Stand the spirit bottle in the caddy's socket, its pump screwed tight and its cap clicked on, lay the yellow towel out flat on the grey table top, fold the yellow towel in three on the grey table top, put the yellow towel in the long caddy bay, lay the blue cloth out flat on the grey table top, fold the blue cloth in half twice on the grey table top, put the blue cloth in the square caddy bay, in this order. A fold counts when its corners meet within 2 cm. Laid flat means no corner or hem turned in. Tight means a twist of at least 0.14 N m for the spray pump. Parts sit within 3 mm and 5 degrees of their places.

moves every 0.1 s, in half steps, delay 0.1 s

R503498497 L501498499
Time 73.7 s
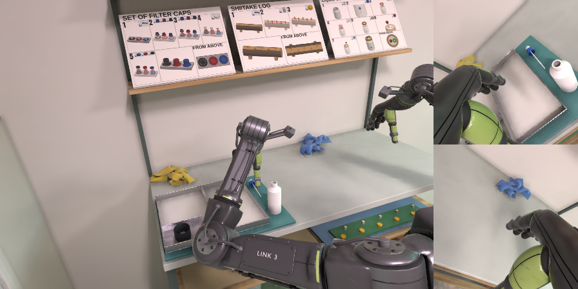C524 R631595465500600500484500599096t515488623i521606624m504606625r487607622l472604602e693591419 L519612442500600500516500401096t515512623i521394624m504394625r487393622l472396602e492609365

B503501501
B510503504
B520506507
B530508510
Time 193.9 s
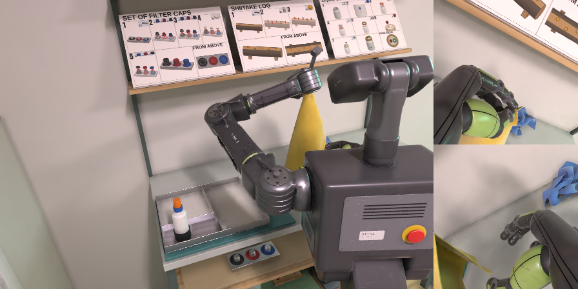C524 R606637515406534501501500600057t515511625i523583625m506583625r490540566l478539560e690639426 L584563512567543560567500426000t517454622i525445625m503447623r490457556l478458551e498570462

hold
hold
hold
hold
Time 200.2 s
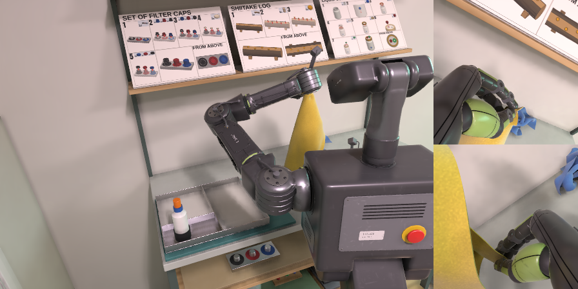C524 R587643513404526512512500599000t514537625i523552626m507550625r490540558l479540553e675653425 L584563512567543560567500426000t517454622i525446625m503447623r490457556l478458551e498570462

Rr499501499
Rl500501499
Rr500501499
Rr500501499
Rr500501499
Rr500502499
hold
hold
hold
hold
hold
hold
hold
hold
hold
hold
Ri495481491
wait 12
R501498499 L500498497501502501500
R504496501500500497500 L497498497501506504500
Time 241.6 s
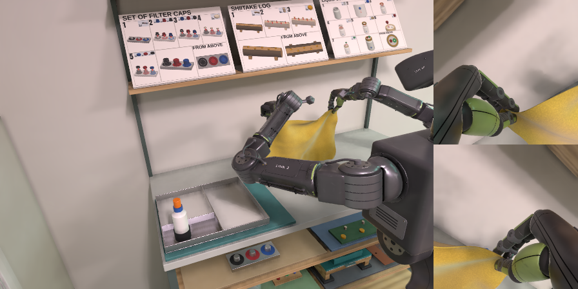C524 R625601556487591541473458586000t514538625i525551626m507549625r490543556l478541551e705602497 L551602533488591540527542413000t516459625i525451625m506453625r490457556l478458551e518603441

hold
hold
hold
hold
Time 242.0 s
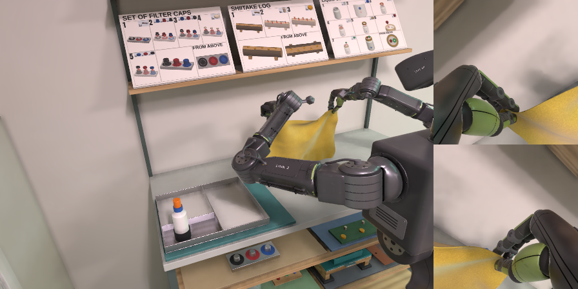C524 R625601556487591541473458586000t514538625i525551626m507549625r490543556l478541551e705602497 L551602533488591540527542413000t516459625i525451625m506453625r490457556l478458551e518603441

hold
hold
hold
hold
hold
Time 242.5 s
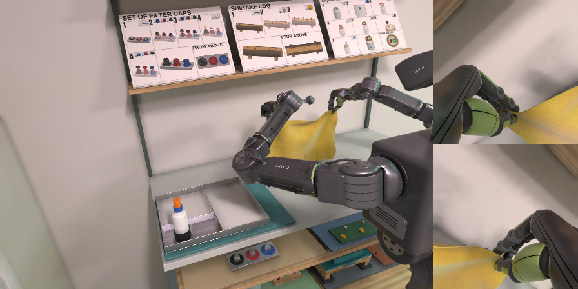C524 R625601556487591541473458586000t514538625i525551626m507549625r490543556l478541551e705602497 L551602533488591540527542413000t516459625i525451625m506453625r490457556l478458551e518603441

hold
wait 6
R498504510 L497504508
R497512523 L491512520
R495520527 L487520524
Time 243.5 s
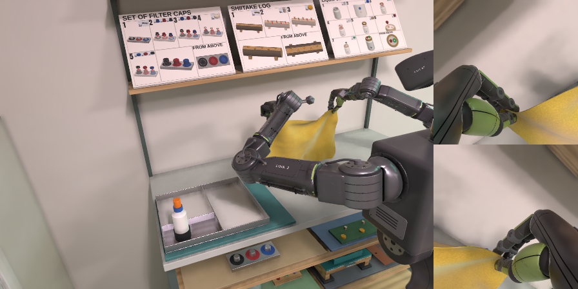C524 R625602557487590541473457586000t514538625i525551626m507549625r490543556l478541551e705602497 L551602534488591540527542413000t516459625i525451625m506453625r490457556l478458551e518603441

R497524523 L488524520
R503526500 L497528500
R509528475 L506528475
R515528455 L512526455
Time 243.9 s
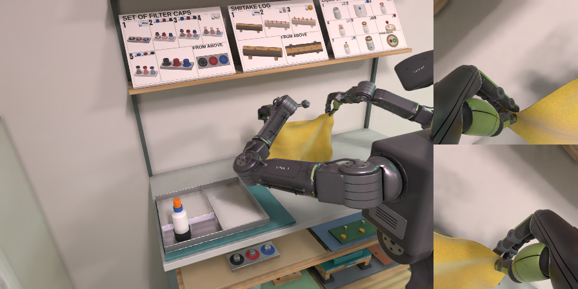C524 R625607561487591540473458586000t514538625i525551626m507549625r490543556l478541551e705605497 L549608538488591540527542413000t516459625i525451625m506453625r490457556l478458551e518606441

R516530448499500501500e527528488 L516528448
R516530451497498503500 L515530449500502497500e481516471
R516534456496496501500 L513534454499504496500
R516532459496494501500 L512532458497506494500
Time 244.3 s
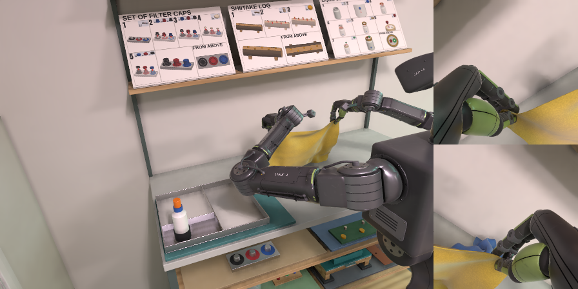C524 R628614551486591540473458586000t514538625i525551626m507549625r490543556l478541551e711610494 L552615528488591541526542413000t516459625i525451625m506453625r490457556l478458551e514611435

R516536459494494503500 L513536459496506496500
R516534459496494504500 L512534458499506496500
R513536459497494503500 L512536458499506496500
R512536458496496501500 L511536459497506494500
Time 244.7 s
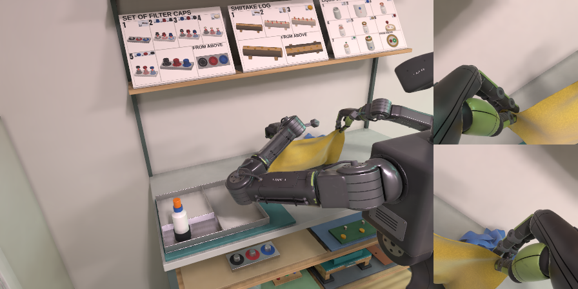C524 R631622542483591537470460586000t514538625i525551626m507549625r490543556l478541551e719614489 L555622519493591540524540412000t516459625i525451625m506453625r490457556l478458551e511615428

R511536459494496503500 L509534461497506494500
R512536461494494503500 L509536461499504496500
R513536462496494504500 L509536463499504496500
R513538462494494503500 L512538463496506496500
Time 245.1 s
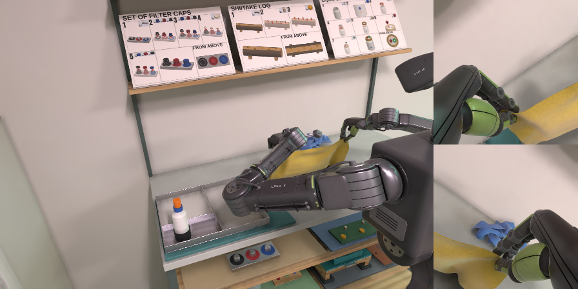C524 R633630534480592533467462586000t514538625i525551626m507549625r490543556l478541551e725617485 L557631510498592539522539411000t516459625i525451625m506453625r490457556l478458551e508618420

R512538463494494503500 L512538463496506496500
R512540463494494503500 L510540465497506494500e489504463
R513542465494494503500 L508542465496506493500
R513542468494494503500 L509542463497506494500
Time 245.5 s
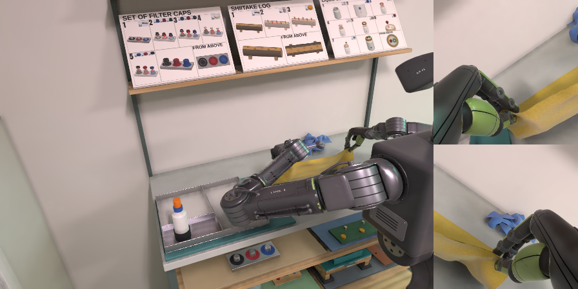C524 R636639526476593529464464586000t514538625i525551626m507549625r490543556l478541551e731619479 L559639503503593537520536409000t515459625i525451625m506453625r490457556l478458551e506620413

R512542469494494503500 L509544463497506494500
R510542468494494503500 L509544463496508496500
R510542468494494503500 L510542465496506496500
R512540466493494501500 L510540465497506494500
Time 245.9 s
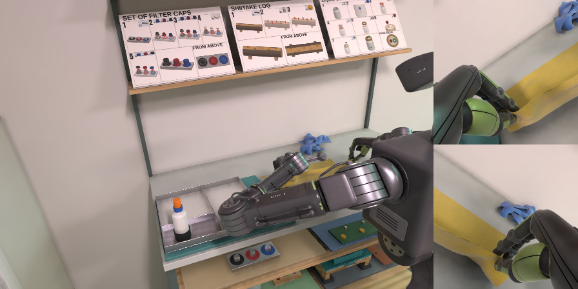C524 R638649519473593524461467586000t514538625i525551626m507549625r490543556l478541551e737621473 L561649495509593534517533407000t515459625i525451625m506453625r490457556l478458551e505622404

R512540466493494501500 L509540466496506493500
R512542466493494501500 L509542466494506494500
R513544465493494501500 L510542465494506494500
R512538466493496501500 L512536466496506496500
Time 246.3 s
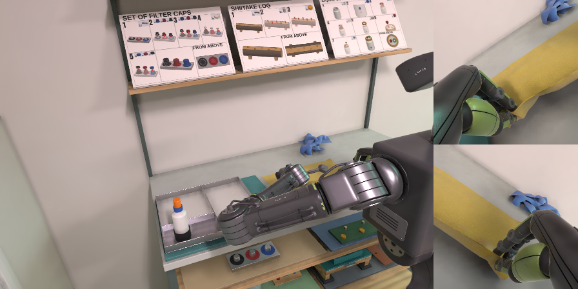C524 R641658512471594518458471586000t514538625i525551626m507549625r490543556l478541551e741621468 L564659488514594531514529405000t515458625i525451625m506453625r490457556l478458551e504623397

R510530468494496500500 L510530468496504496500
R509522472e509516475 L509522472
R507514479e508528470 L506512477
R504506487499500501500 L504504487
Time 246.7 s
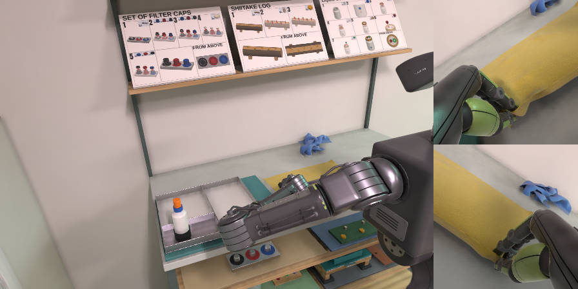C524 R643665505470595513455474586000t514538625i525551626m507549625r490543556l478541551e744623463 L566666481518594528512526404000t515458625i525451625m506453625r490457556l478458551e504623392

hold
R500498500500500500500
hold
hold
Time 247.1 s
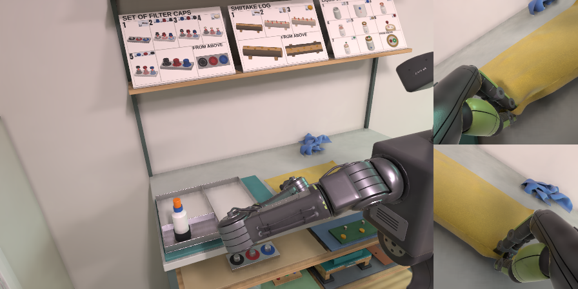C524 R643666504470594513456474586000t514538625i525551626m507549625r490543556l478541551e744625460 L567666480518594528512526404000t515458625i525452625m506453625r490457556l478458551e504623391

hold
R501498496499500499500t505534484i495485493m498488492r500499501 L500498497497500500500t504468484i494514494m498513491r500500501
R501496496t503516493i498497498m499500497r500497503l500499501 L500496497t502487493i498500499m499500497r500501502l500501501
R500496497499500499500t501495498i500512500m500514500r500499505l501498506 L500496497t500508499i498485501m500484501r500501505l501502506
R500498497t501487499i500515500m500517500r500499506l501498507 L500498497t499517500i498481500m500480500r500502505l501502507
